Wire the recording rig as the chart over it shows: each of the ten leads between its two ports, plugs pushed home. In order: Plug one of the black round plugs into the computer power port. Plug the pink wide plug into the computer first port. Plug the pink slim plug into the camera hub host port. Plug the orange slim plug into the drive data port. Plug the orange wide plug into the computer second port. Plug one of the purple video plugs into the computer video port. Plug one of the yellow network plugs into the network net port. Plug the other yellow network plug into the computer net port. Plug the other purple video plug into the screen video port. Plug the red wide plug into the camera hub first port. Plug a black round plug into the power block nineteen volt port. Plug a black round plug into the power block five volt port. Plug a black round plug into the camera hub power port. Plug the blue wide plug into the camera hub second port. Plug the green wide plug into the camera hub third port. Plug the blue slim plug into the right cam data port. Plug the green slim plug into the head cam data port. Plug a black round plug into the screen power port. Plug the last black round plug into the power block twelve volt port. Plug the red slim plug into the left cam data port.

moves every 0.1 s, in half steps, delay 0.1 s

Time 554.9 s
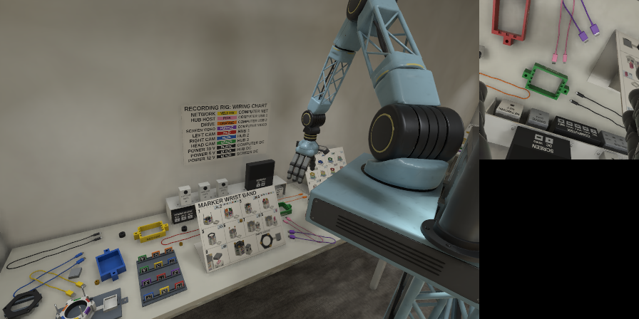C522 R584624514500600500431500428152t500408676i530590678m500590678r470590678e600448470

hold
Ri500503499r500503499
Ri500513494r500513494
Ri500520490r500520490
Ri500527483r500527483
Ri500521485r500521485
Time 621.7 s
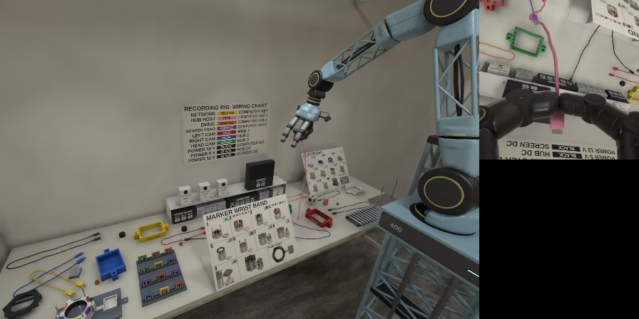C522 R572581515480598500429486431000t500487658i530595677m500508660r470594676e637455428

hold
hold
hold
hold
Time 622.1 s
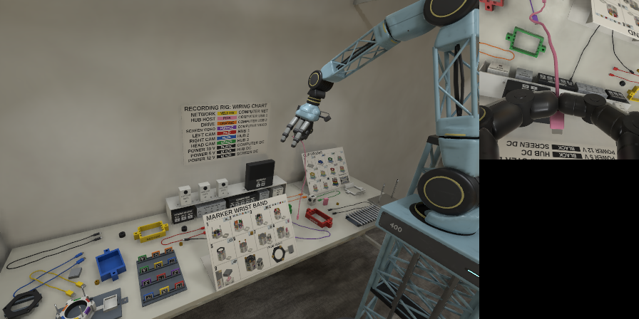C522 R572581515480598500429486431000t500487658i530595677m500508660r470594676e637455428

hold
hold
hold
hold
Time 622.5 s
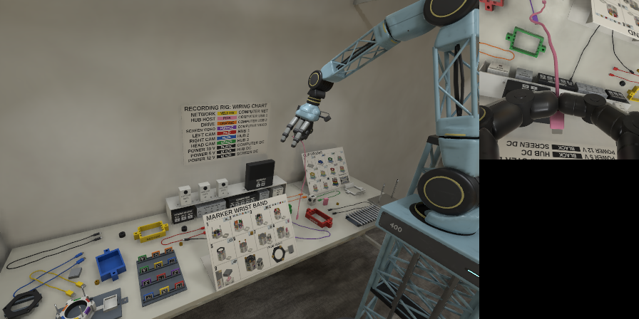C522 R572581515480598500429486431000t500487658i530595677m500508660r470594676e637455428

hold
hold
hold
hold
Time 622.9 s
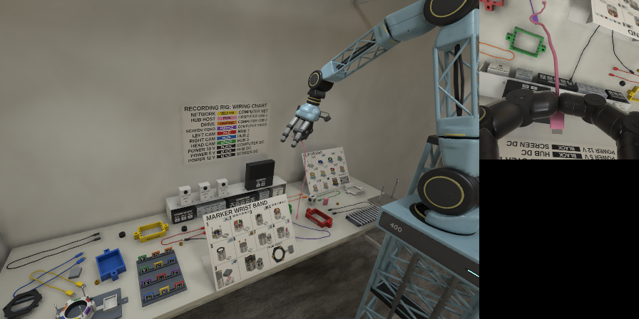C522 R572581515480598500429486431000t500487658i530595677m500508660r470594676e637455428

hold
hold
hold
hold
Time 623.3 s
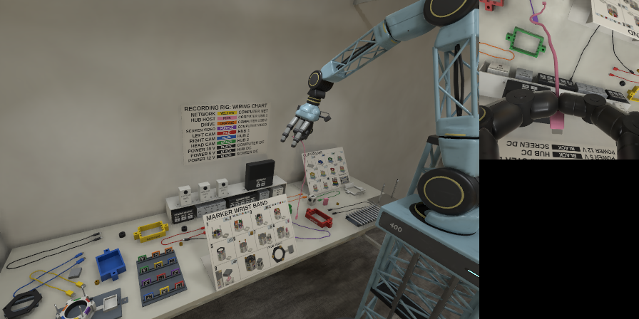C522 R572581515480598500429486431000t500487658i530595677m500508660r470594676e637455428

hold
hold
R467496509498526500500
R432494520495554497500
R415496525493564496500t500505497m500491495r500501500
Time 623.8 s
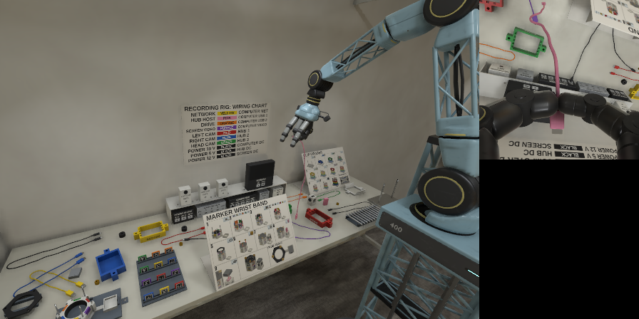C522 R570580515480598501425485436000t500487658i530595677m500508660r470594676e636456429

R417498523494564499500t500506497m500490494
R422498518496564501500t500507496m500488493
R421500516496566501500t500508495m500487492
R417504515493566503500t500510494m500484490
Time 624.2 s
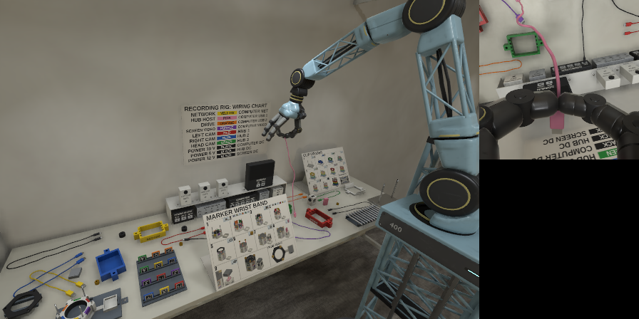C522 R552580520483598504403485479000t500487658i530595677m500508660r470595676e625459434

R417508515493568503500
R422508512495570505500
R423508504497570505500
R426508501497568505500
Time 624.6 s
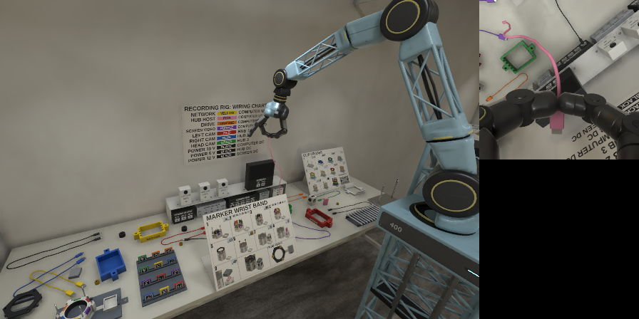C522 R535581523485599507406484530000t500488658i530595677m500508661r470595676e611465436

R431510498497568505500
R434510494498570508500
R433510486498570508500
R433508478500568508500
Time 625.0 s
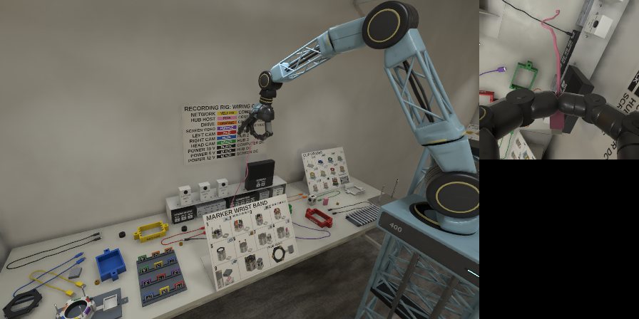C522 R519583523486598512434482573000t500488658i530595677m500508661r470595676e599470434

R436508472500568508500
R440506467502570509500
R442506463503570507500e450520459
R442508463503568507500e448524456
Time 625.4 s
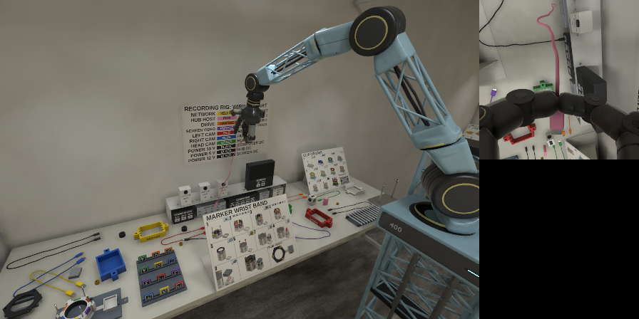C522 R506585518489598518481480596000t500488658i530595677m500508661r470595676e587474427

R446510464503566507500
R452516465503558505500
R462524469503546503500
R476538479503534503500
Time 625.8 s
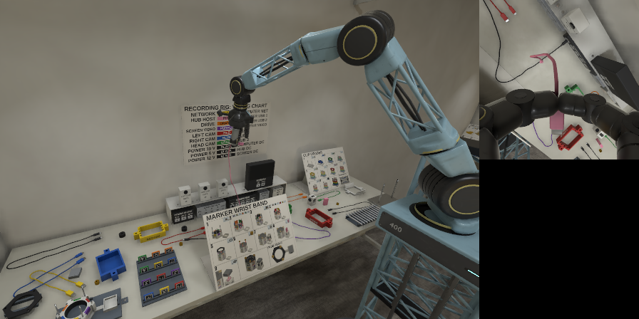C522 R494587510495597524529479593000t500488658i530595677m500508661r470595676e575480417

R490552488503520503500
R509562488502508500500
R526568483t500509495m500486491r500499500
R544572477t500508496i500499500m500488493
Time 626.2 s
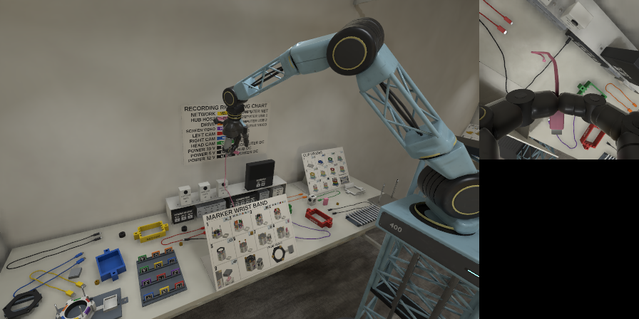C522 R491596507498597526545478587000t500488658i530595677m500508661r470595676e569485413

R556574469t500507496m500489493
R565574465m500488492
R569572464500498500500t500509495i500501500m500486491
R575568463500496500500t500510494m500485490
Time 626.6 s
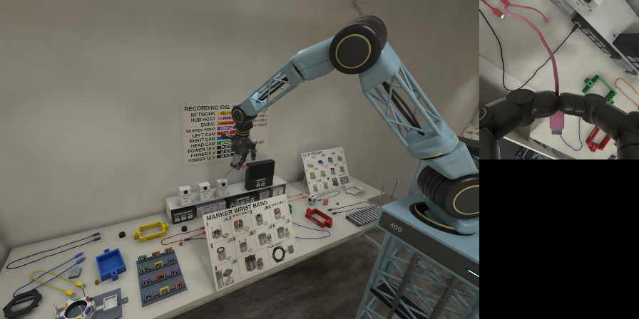C522 R501612501498597526544477587000t500488658i530593677m500508661r470594676e570484411

R579562464502494500500m500484490
R583552465502486498500
R582538469502476498500
R576524477503466497500
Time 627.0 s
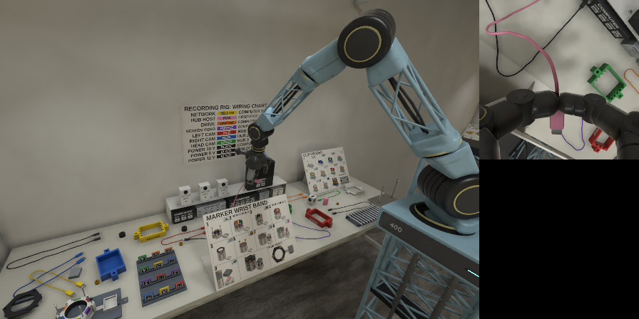C522 R517626494497596527541477588000t500488658i530595677m500508661r470594676e574480409

R566510488503456495500
R549502498504446493500
R533500509504440489500
R519500514505438487500
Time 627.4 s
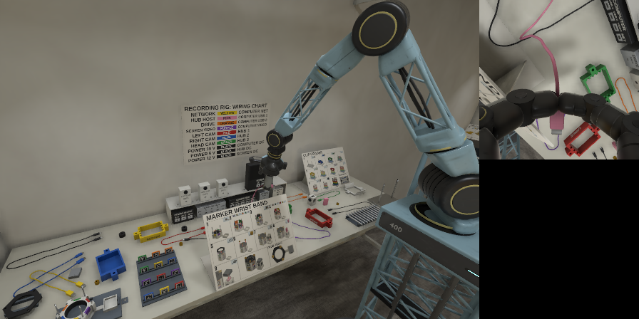C522 R533631490491596528513473595000t500488658i530595677m500508661r470594676e584473415

R511502515505440487500
R507502516505440487500
R503506517505440487500
R497512516507440485500
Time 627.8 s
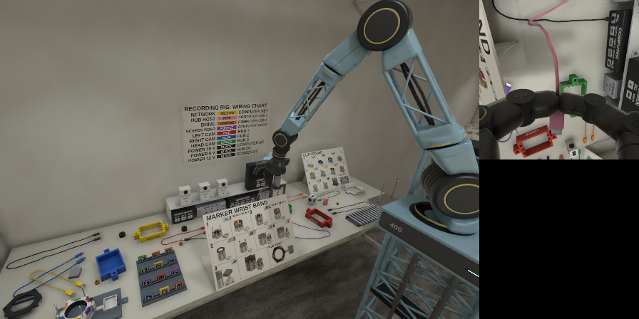C522 R537631493487595527461470587000t500488658i530595677m500508661r470594676e590471424

R493518515507442485500
R489520512507442485500
R489520512509442486500
R487520512511442486500
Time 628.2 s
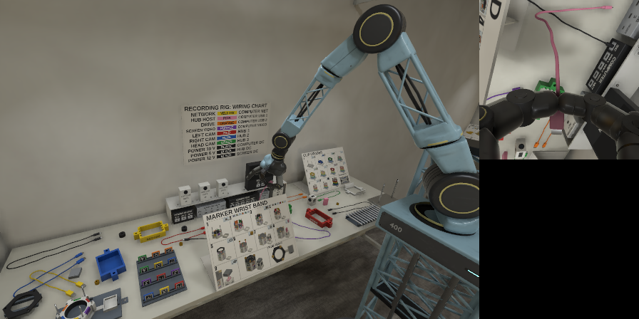C522 R535635496486595526424473560000t500488658i530595677m500508661r470594676e591473432

R486522509513440486500
R487526514515440489500
R487534514514438491500
R485540515512438490500
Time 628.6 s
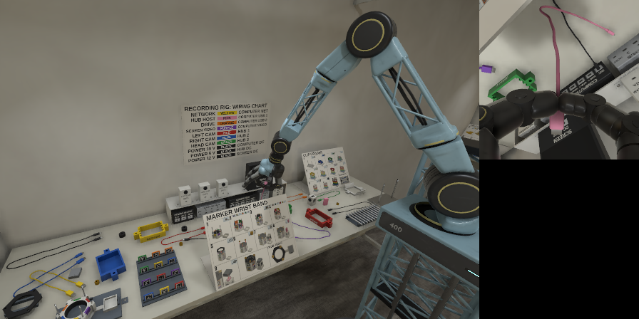C522 R532640499484594529404478518000t500488658i530595677m500508661r470594676e589477437

R480540524510438490500
R476540536508444491500
R467538550508452493500
R461542559503466495500
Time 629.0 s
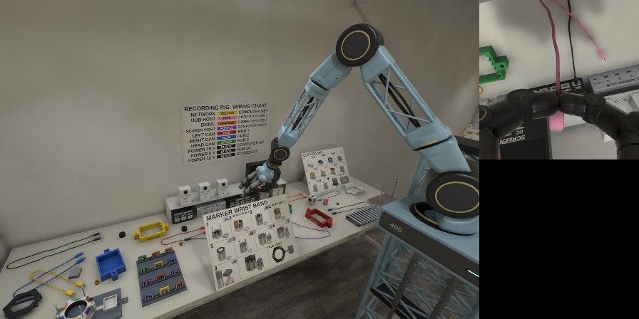C522 R528648504478594527405486472000t500488658i530595677m500508661r470594676e587483447

R459550567499478494500
R464562572493488492500
R467574569488494491500e512596607
R469584561484498490500e495606589
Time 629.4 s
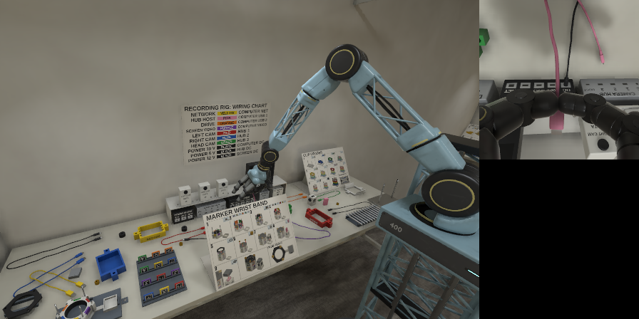C522 R519660518479595523412491454000t500488658i530595677m500508661r470594676e589498468

R470590553482498488500e479612569
R474592546483498486500e472616555
R477590540484496486500e477618550
R480586535486498489500t500509495m500485491e483616543
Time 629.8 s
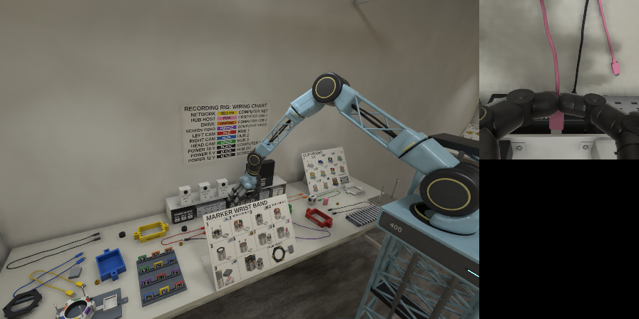C522 R513679529489599510412494453000t500488658i530595677m500508661r470594676e586522484

R483578531489498494500t500506496i500499500m500490494
R487566524495500497500t500505497m500491495
R492552517t500506497
R496534509t500507496m500489494
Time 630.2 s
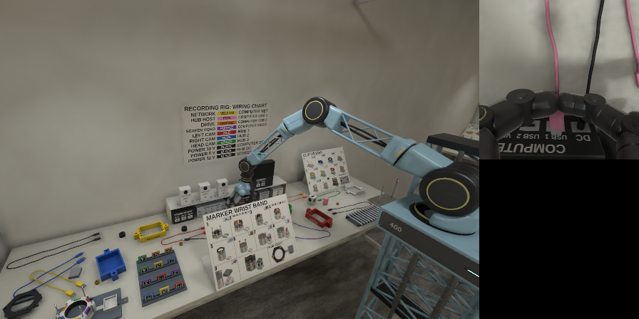C522 R509696536495600501412496452000t500488658i530594677m500507661r470594676e582545492

R499516504t500506496m500490494
Rt500505497m500492495
hold
hold
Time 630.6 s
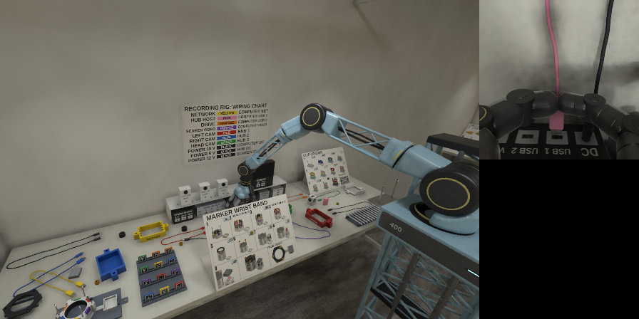C522 R509701537495600501412496452000t500488659i530594677m500508661r470594676e581549492

R500498500i500501500
hold
R500498500
R500498500
hold
R500498500500498500500
hold
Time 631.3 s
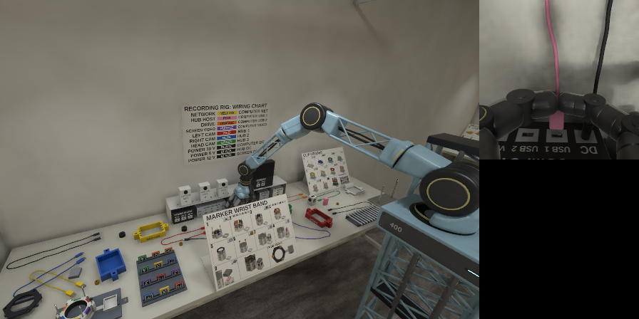C522 R509700537495600501412496452000t500488659i530595677m500508661r470594676e581549492

R500500500
R498502500497502495500
R498504502495502493500
R495506503496502491500
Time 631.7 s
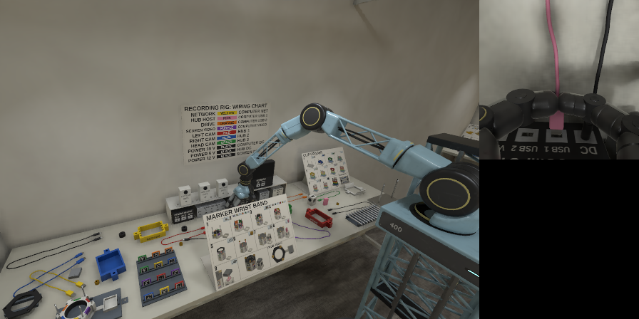C522 R509700537496600500412497452000t500488659i530595677m500508661r470594676e581550492

R495506503494502491500
R495504503
R494502507t500506497m500491495r500501500
R496502507t500507496m500489494
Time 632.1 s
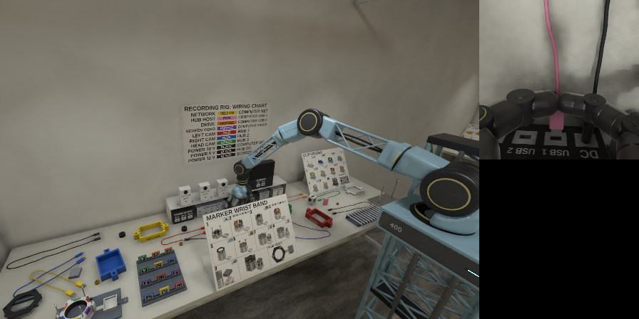C522 R508701538502600497412500453000t500488659i530595677m500508661r470594676e579555492

R497500505t500508495i500499500m500488492
Rm500486491
R500500500t500509494m500485490
R500500500t500510493m500483489
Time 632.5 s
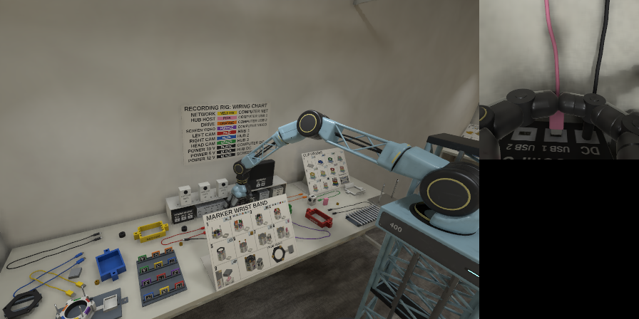C522 R507701539501600496412500453000t500488659i530595676m500508661r470595676e579557492

R500500502t500508495m500487492r500499500
hold
R500500502t500509494m500486491
Rt500510494m500484490
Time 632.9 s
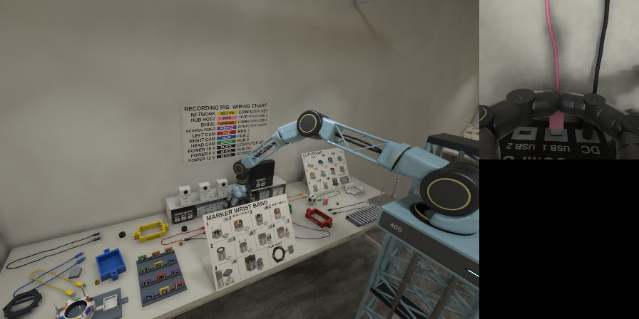C522 R507701539502600496412500453000t500488659i530595676m500507661r470594676e579557492

Rm500483489
Rt500510493
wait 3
R498500502
hold
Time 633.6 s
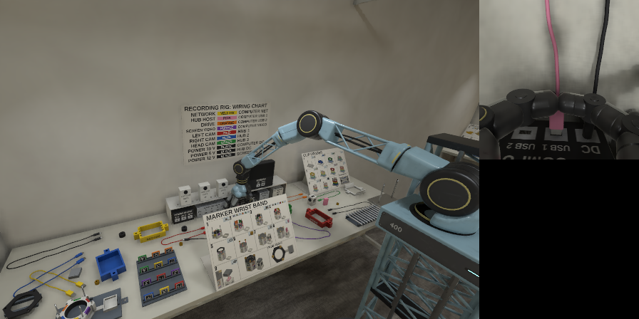C522 R507701540502600497412500453000t500488659i530595676m500507661r470594676e579557492

hold
R500500502
hold
hold
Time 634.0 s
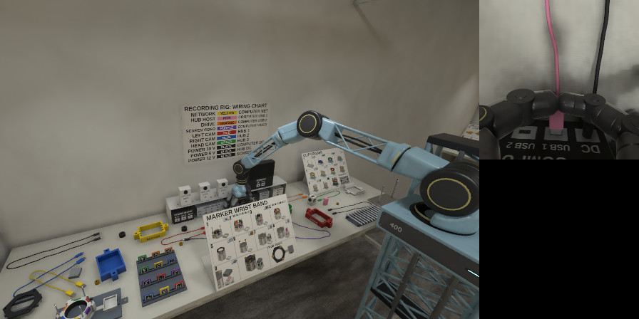C522 R507701540502600496412500453000t500488659i530595676m500507661r470594676e579557492

hold
R497500503504498501500t500513492m500480486r500501500
R497498505509494504500t500514491m500479485
R494494507515492507500
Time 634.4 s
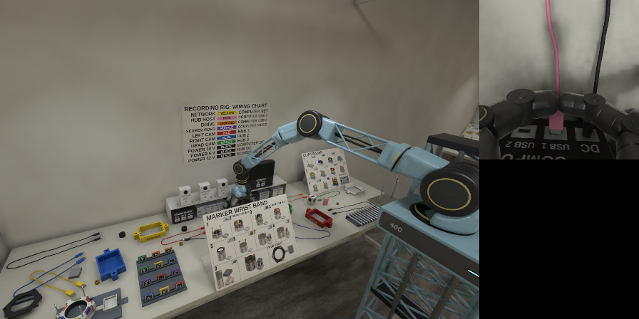C522 R507701540501600497412500453000t500488659i530595676m500507661r470594676e579557492

R494492507517490508500m500478485
R492492509513492507500
R492494509507494504500
R494494511
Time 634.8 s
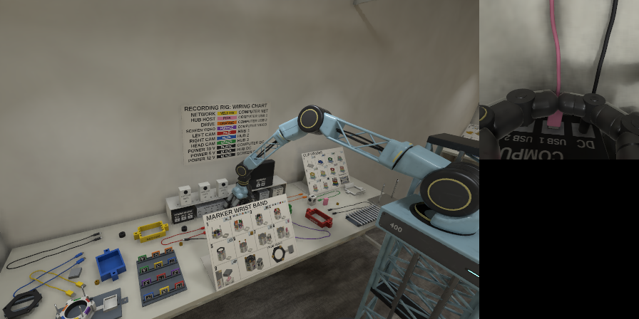C522 R506701540496600506415499447000t500488659i530596676m500507661r470595676e579551491

hold
R491494512
hold
hold
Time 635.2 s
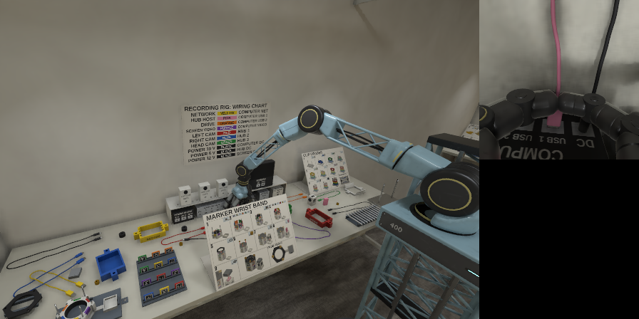C522 R506701541496600506415499447000t500487660i530596676m500507661r470595676e578551491

hold
R494496509
R494494511
hold
hold
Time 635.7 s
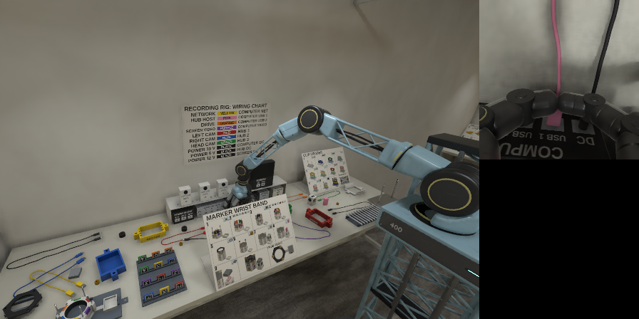C522 R506700541496600506415499447000t500487660i530596676m500507661r470595676e578552491

R495496505
R498496502t500515490i500499500
R498496498t500510492i500506497m500485489r500507496
R501496496t500500496i500513494m500499495r500519490
R501496494t500493499i500522487m500509498r500522487
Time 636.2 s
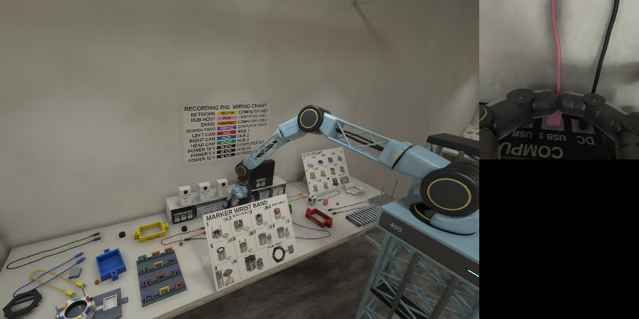C522 R506700541495600507415500447000t500487660i530596675m500507661r470596676e578551490

R503496495t500493499i500519488m500511499r500520486
R503490495t500493500i500513490r500512490
R503482495t500497500i500509492m500504501
R506468493i500505496
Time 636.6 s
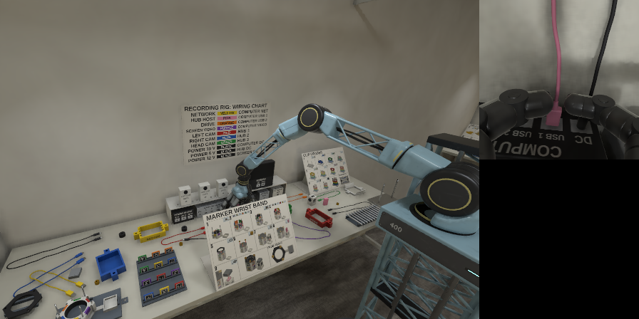C522 R506699540495600507416500447012t500481658i530620662m500517659r470621660e578549490

R503458486500496500500
R478454467502478500500i500504496
R450454446504456501500
R434454435505446503500t500501500
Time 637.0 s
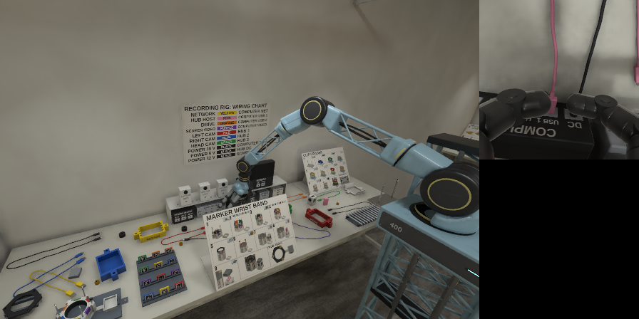C522 R505691537494600508419500441015t500480658i530624658m500518660r470624658e579541488

R435454433505444503500
R436452435505444505500
R441456440503448505500
R462472465501468504500
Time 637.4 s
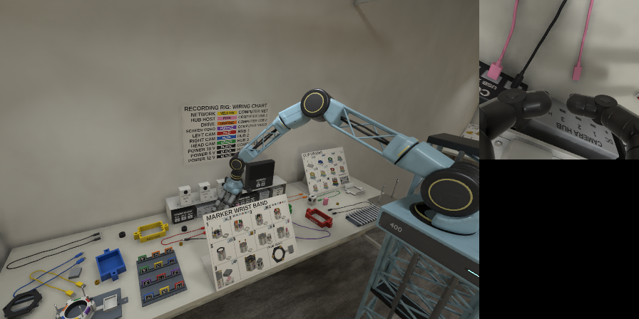C522 R491681522488599508450501413014t500480658i530625657m500518660r470624658e577534484

R486490489
hold
hold
hold
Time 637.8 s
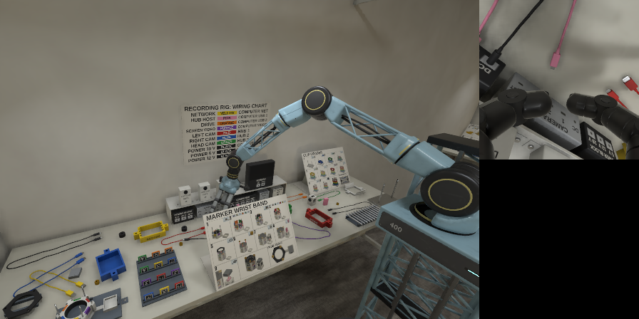C522 R486678518485599507463501407014t500480658i530625657m500518660r470624658e577533483

R502500500500500500500
hold
R502502498
hold
hold
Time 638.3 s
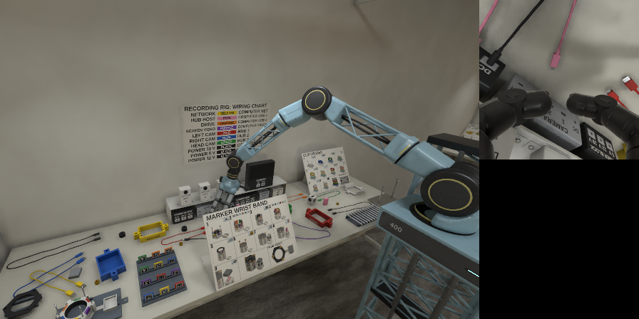C522 R486678518485599507463501407014t500480658i530625657m500518660r470624658e577533483

hold
R507542506489518506500
R512584509479534510500
R512600509481532510500
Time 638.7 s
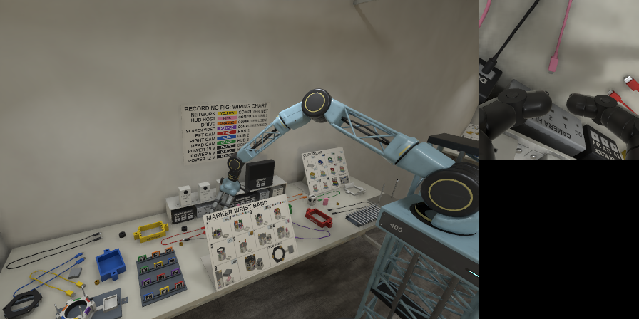C522 R487684518484599503455495411014t500480658i530625657m500518660r470624657e578535485

R506584501488520508500
R505562497495510505500
R502546500
R502532502
